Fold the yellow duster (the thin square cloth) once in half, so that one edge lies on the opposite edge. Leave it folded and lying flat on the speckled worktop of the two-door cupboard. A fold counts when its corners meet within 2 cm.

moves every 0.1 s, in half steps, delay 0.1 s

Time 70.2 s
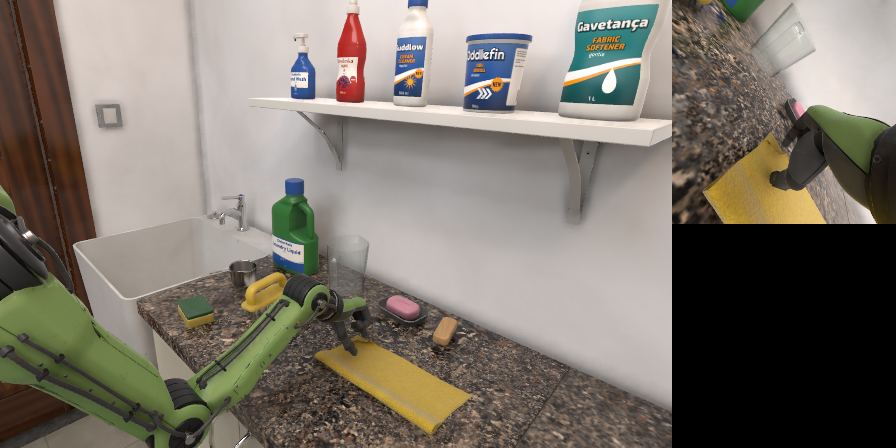C519 R517633440540592499542483589028t515518624i515576625m506544575r490540566e443620370

R501502515501500502500t501504500i500497500m500500499r500500499
R503502521501500504500t501510499i501492499m500500498r500501498
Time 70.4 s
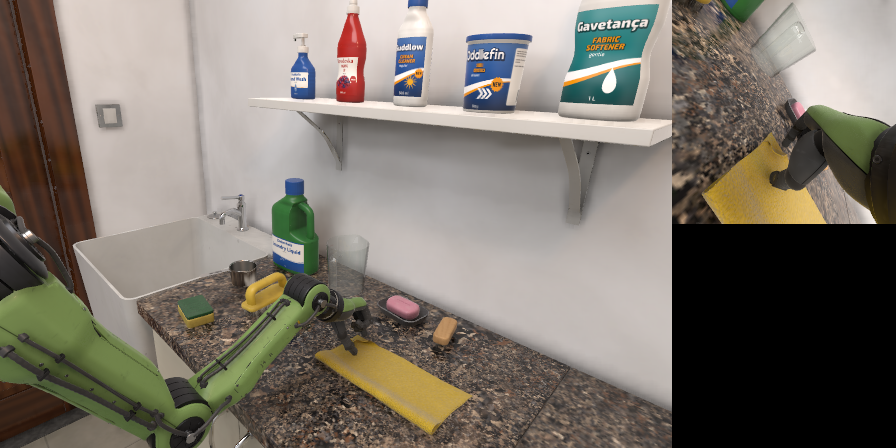C519 R518633441539592499542483589027t515518624i515575625m506544574r490540566e443619370

R504500526501500504500t500505500i500496500m500499500r500501500
R507498531501498504500t499504500i499496500m500500501r500500501
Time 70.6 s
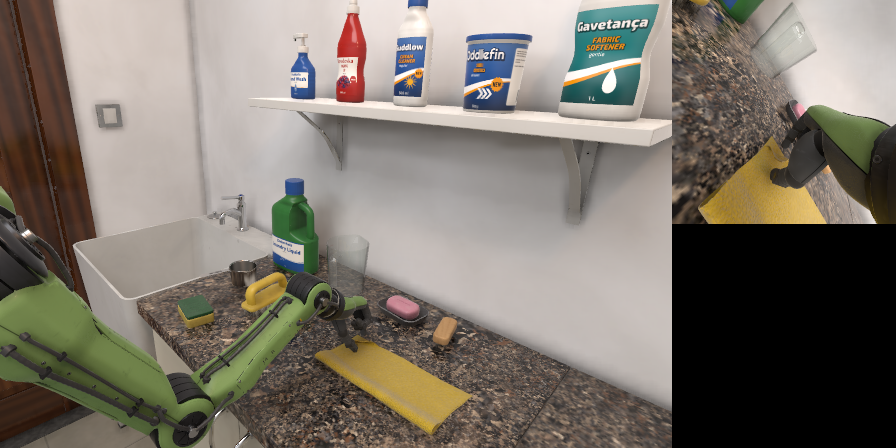C519 R518634443538593499543483589019t516524624i516571625m506544573r490540565e444619372

R506500532501498506500t499502501i499498501
R508498535499498506500t500503500i500496500
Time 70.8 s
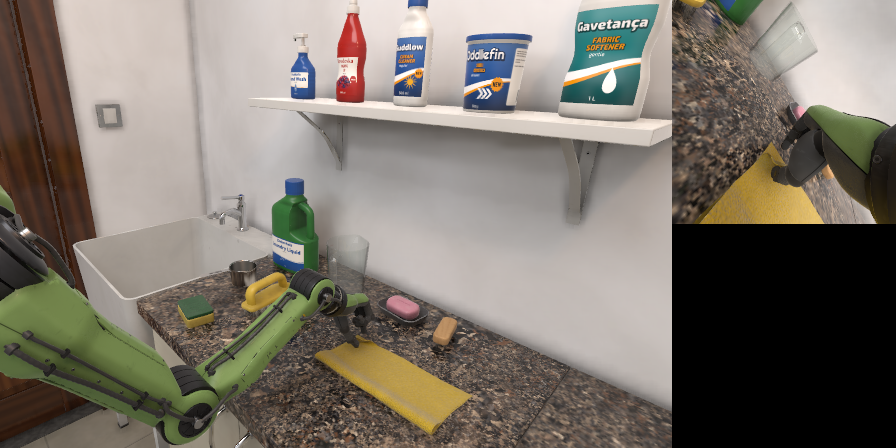C519 R519634447536593500542484589017t515525624i515570625m506543574r490540566e445617374

R506498534498500508500t500504500i500495500
R504494526499500506500t500502500
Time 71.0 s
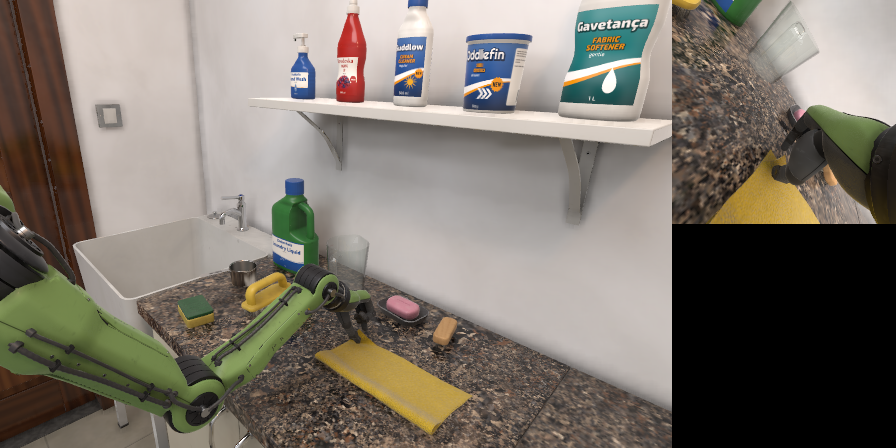C519 R519634450534594499542485589014t515527624i515568625m506544574r490540566e447615377

R501486513497500505500t500505499i500495499m500500499r500500499
R496472491495500503500t500502500i500497500m499500500r500500499
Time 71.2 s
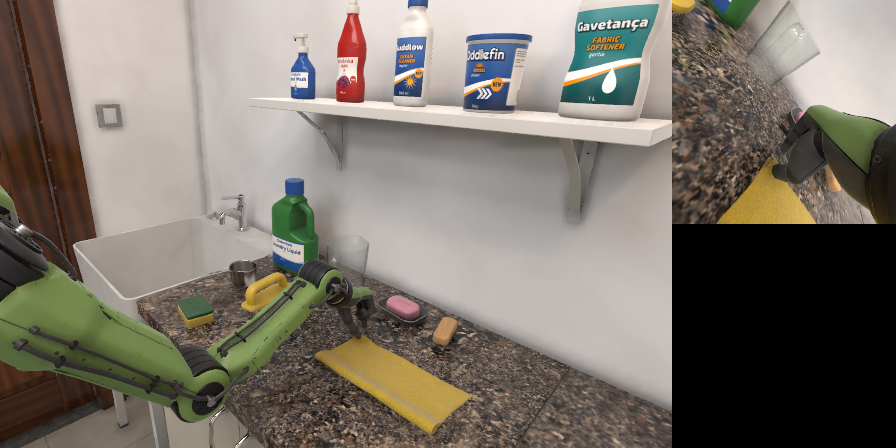C519 R520633453532595499543487589011t515528624i515565625m506544574r490540566e448612380

R492460473493500502500t500503499i500497499m500500499
R486470455491500502500t501508498i501492498m500500498r500500498
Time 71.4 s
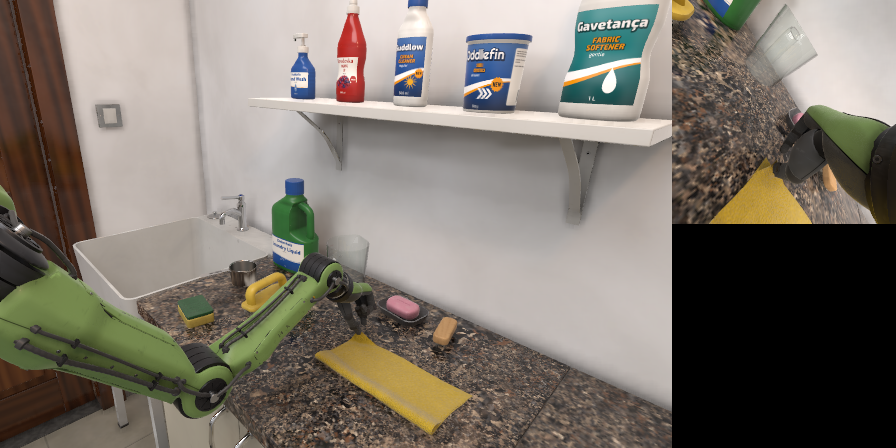C519 R519630451531595497543489590008t515531624i515563625m506544574r490540566e449611381

R480490446492500500500t500501500i500499500m500500501r500500501
R481510442492500498500t501505499i501495499m500500499r500500499
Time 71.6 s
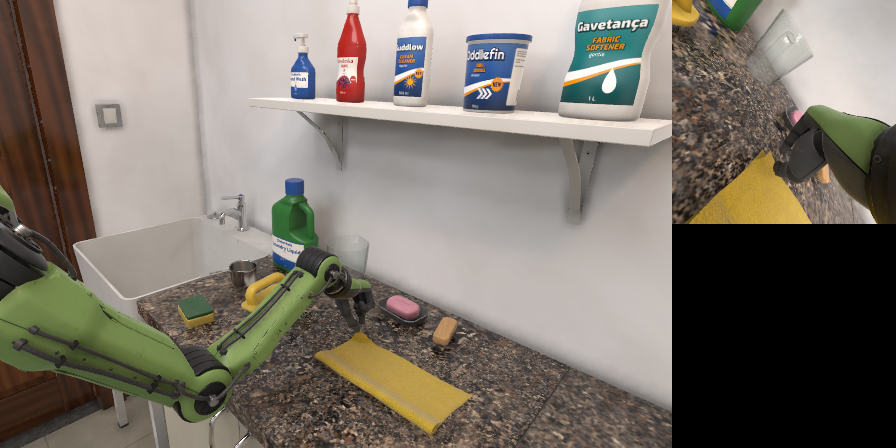C519 R517627446530595494543492590002t516534623i516559624m506544573r490540565e449612380

R486516447495500497500t499497502i499503502m500500502r500500501
R495526470494500499500t500502499i500497499m500500499
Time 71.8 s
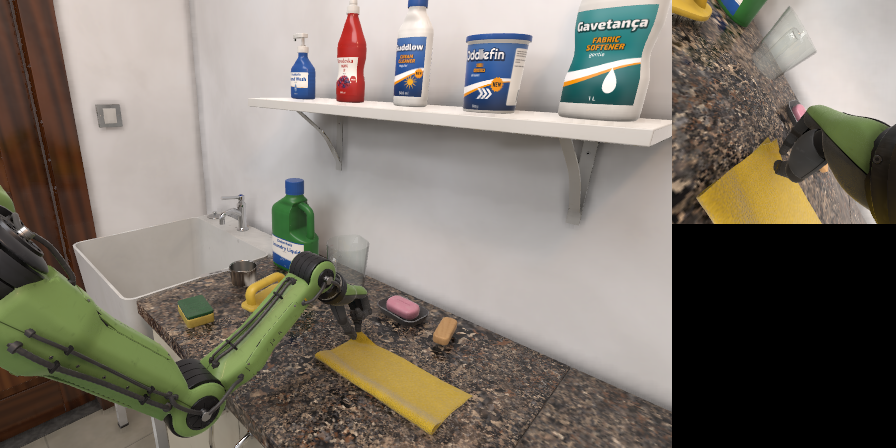C519 R515628440531595491543494590002t516535623i516559624m506544573r490540565e448615376

R500534498495500505500t499497501i499503501m500500501r500500501
R507528522496500507500
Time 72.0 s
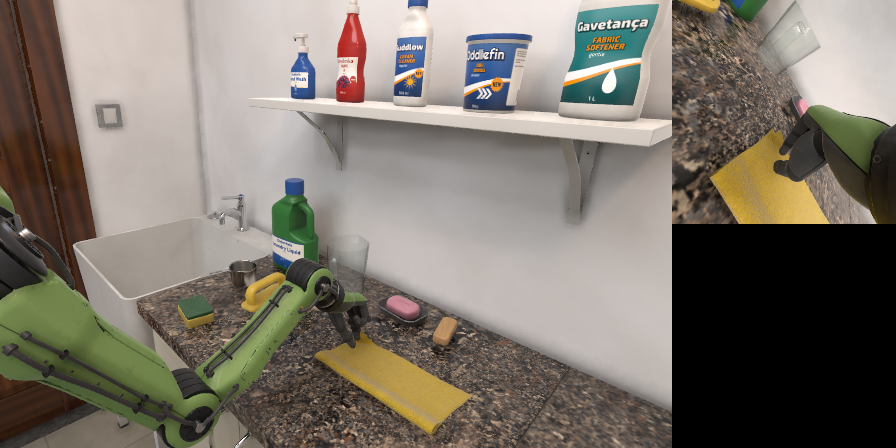C519 R515631437532594490543495590002t515535624i516559625m506544573r490540565e446617373

R508516535501500506500
R509506537503500505500
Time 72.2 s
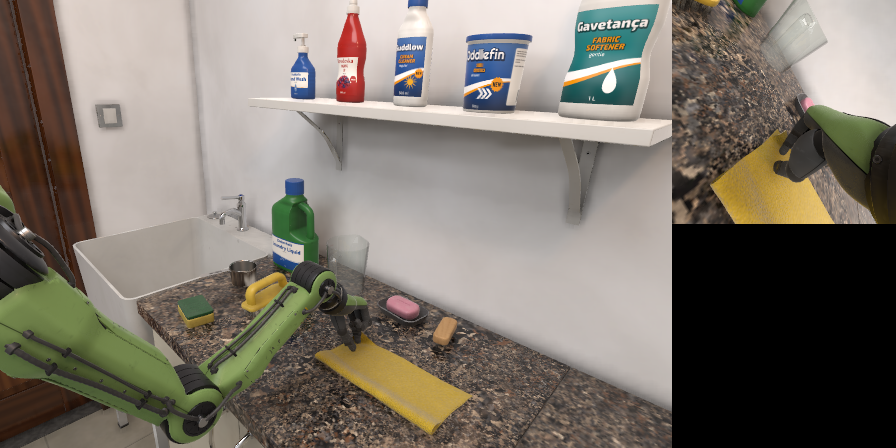C519 R516634440529595489543498590005t515533624i515561625m506544574r490540566e447616374

R508504533503500505500
R504506524
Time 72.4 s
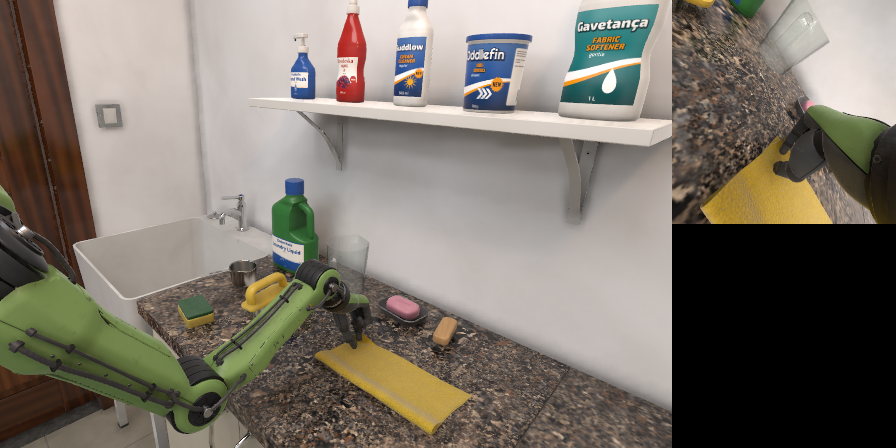C519 R517634444527596490543497590005t515532624i515561625m506544574r490540566e448614377

R501512513
R501508506
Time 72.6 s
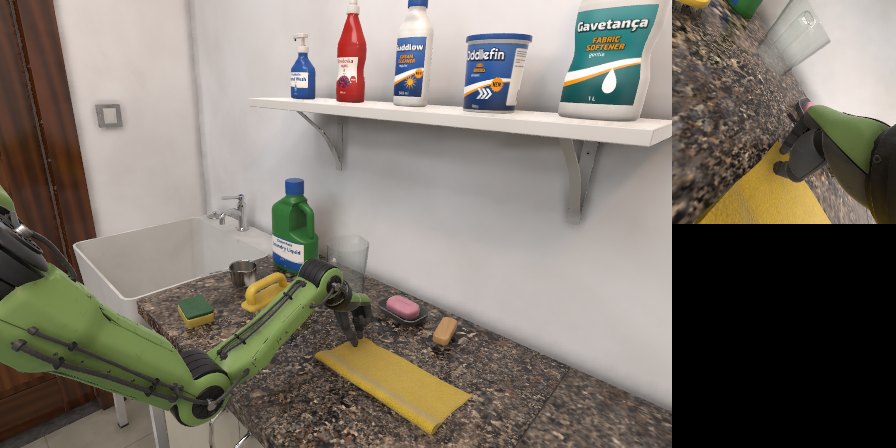C519 R517635446526596490543498590005t515532624i515561625m506544574r490540566e449613379

hold
Rt501500500
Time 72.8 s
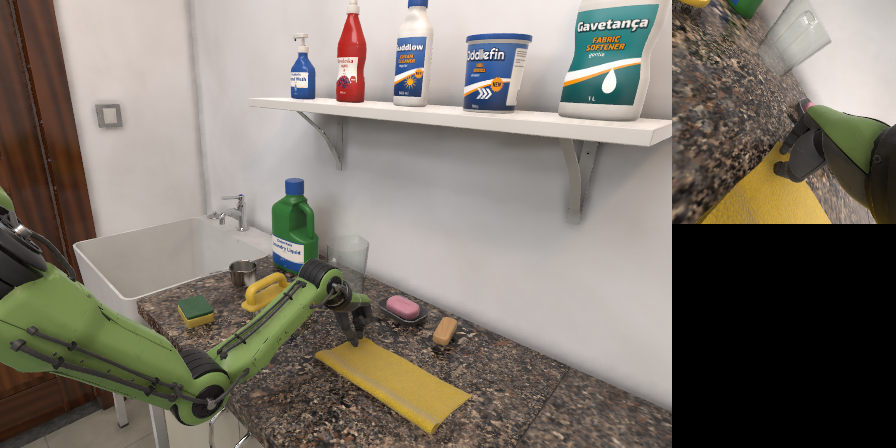C519 R517636446526596490543497590006t514532624i515561625m506544574r490540566e449613379

hold
R498502500
R498492500i500501500
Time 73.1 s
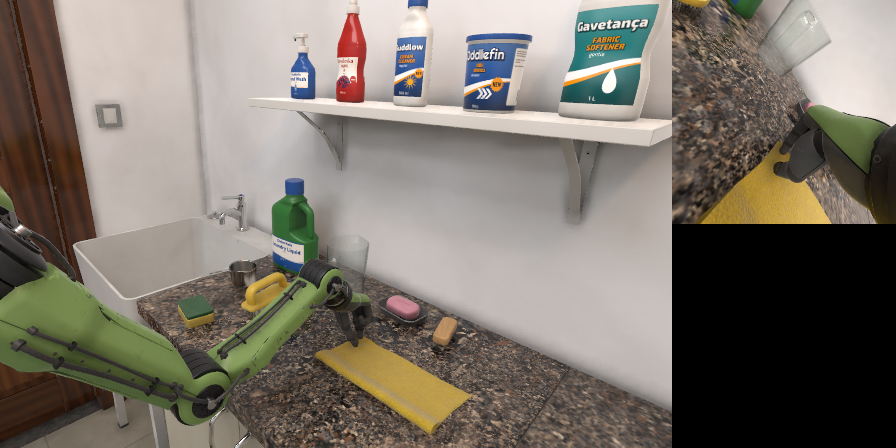C519 R517636447526596490543497590006t514532624i515561625m506544574r490540566e449613379

R498478500
R497456497
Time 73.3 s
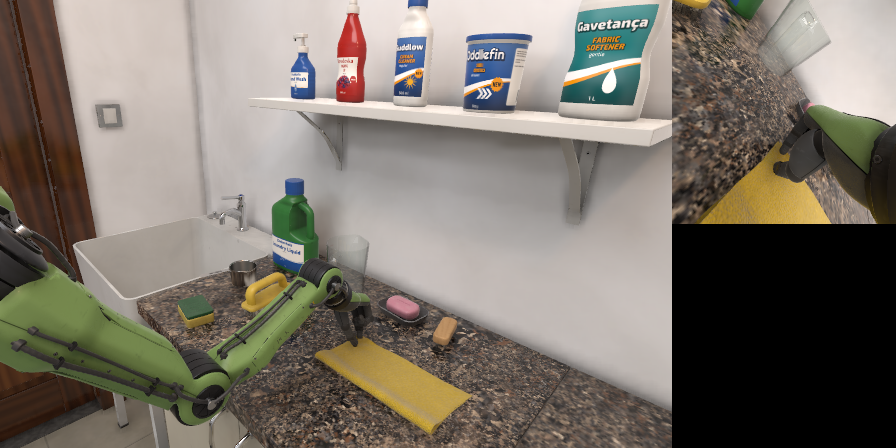C519 R517635446526596490543497590006t515532624i515561625m506544574r490540566e449613379

R494440490500500498500t500497500i499503500
R495426478502504499500
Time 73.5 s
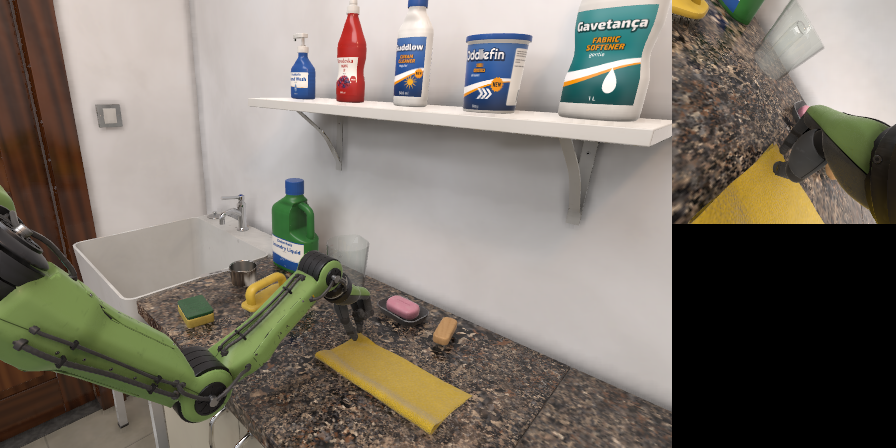C519 R517630446526596491543497590006t515532624i516562625m506544574r490540566e449612380

R498416467502508500500t500495500i500505500
R499418454501514502500i500504500
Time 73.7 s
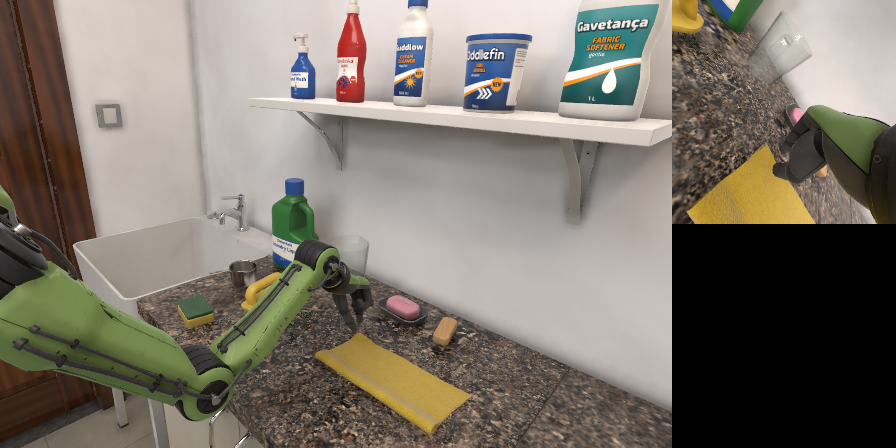C519 R516621443527596491545496589009t515530624i515564625m506544574r490540566e450611380

R499426444501516504500t500496500i500504500
R498442442499516504500t500496500i500504500
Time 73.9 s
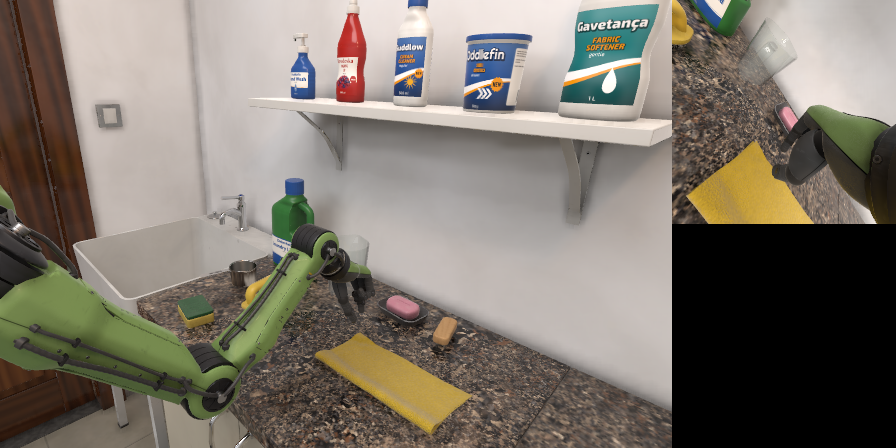C519 R516613438526596490549496587013t515527624i515566625m506544574r490540566e453610379

R497456446500514502500t500496500i500504500
R498472458500512500500t500495500i500505500
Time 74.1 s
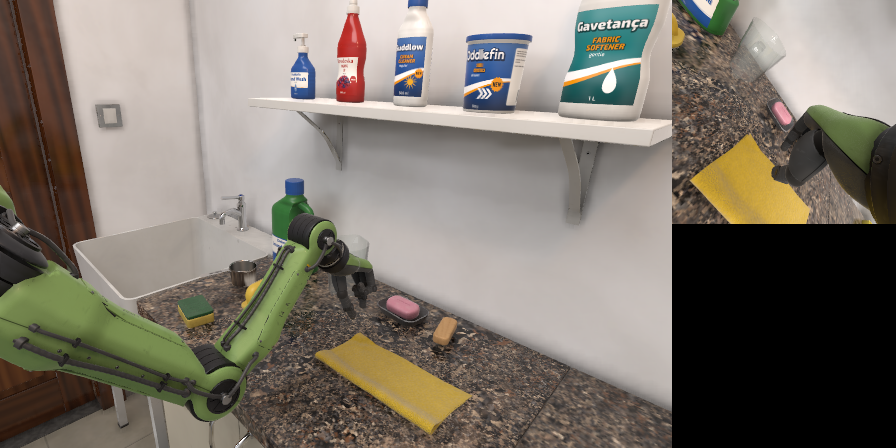C519 R515607432524596489554496584017t515525624i515568625m506544574r490540566e455609378

R499486471
R501494486498504500500
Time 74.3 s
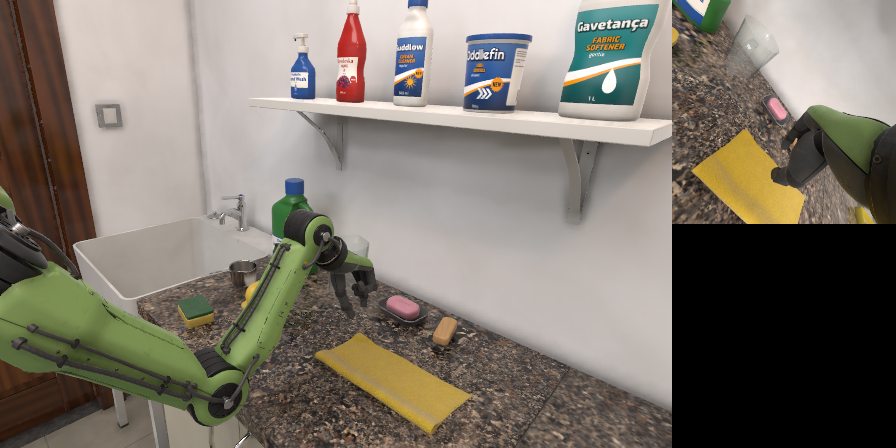C519 R515605428524596488557496582021t515522624i515571625m506544574r490540566e457609376

hold
hold
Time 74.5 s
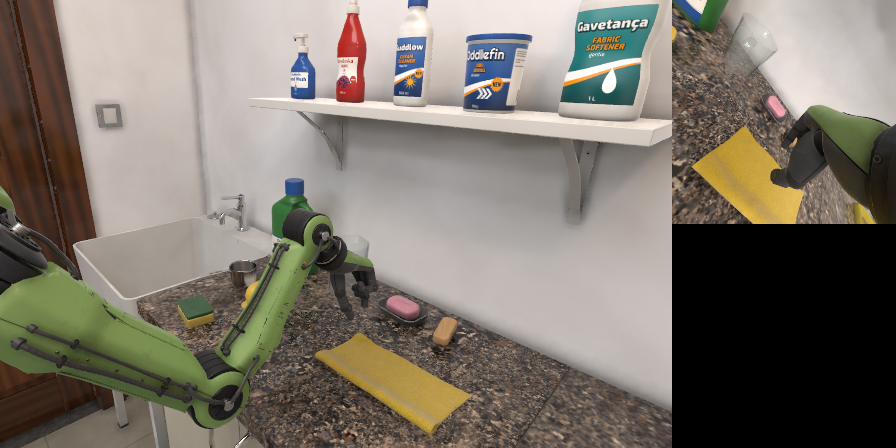C519 R515604427524596487558496581023t515521624i515573625m506544574r490540566e457609375

hold
hold
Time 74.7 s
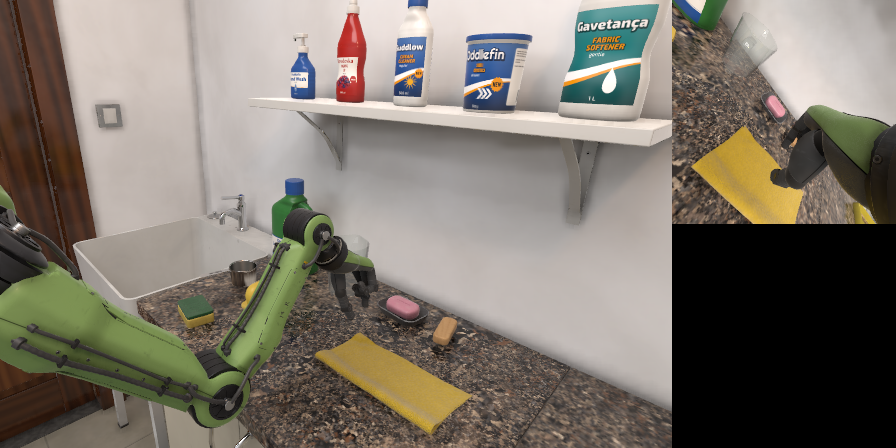C519 R515604427524596487558496581023t515521624i515573625m506544574r490540566e457609375

hold
R500500500500500500500
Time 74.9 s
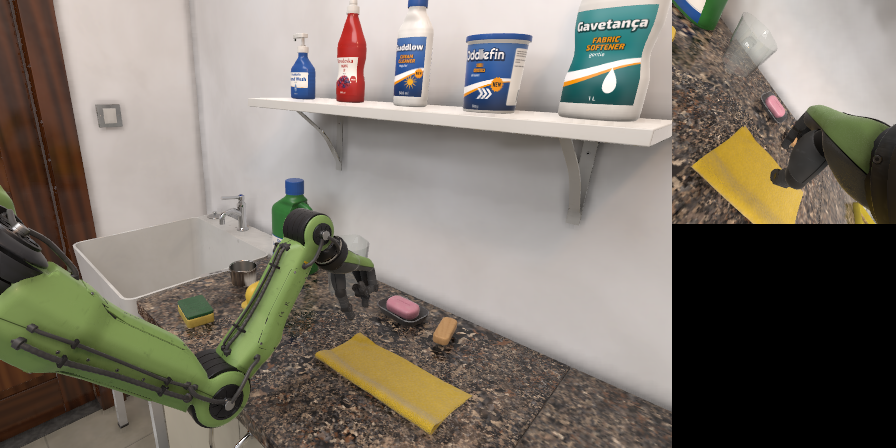C519 R515604427524596487558496581023t515521624i515573625m506544574r490540566e457609375

hold
hold
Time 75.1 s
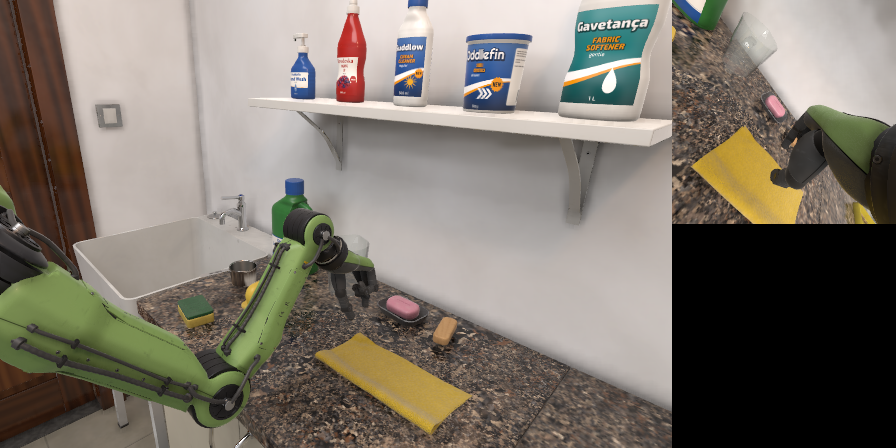C519 R515604427524596487558496581023t515521624i515573625m506544574r490540566e457609375

hold
hold
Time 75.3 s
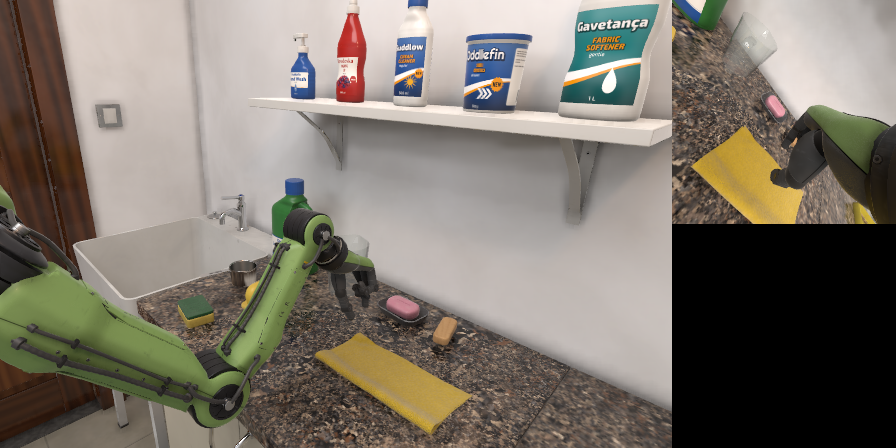C519 R515604427524596487558496581023t515521624i515573625m506544574r490540566e457609375

done
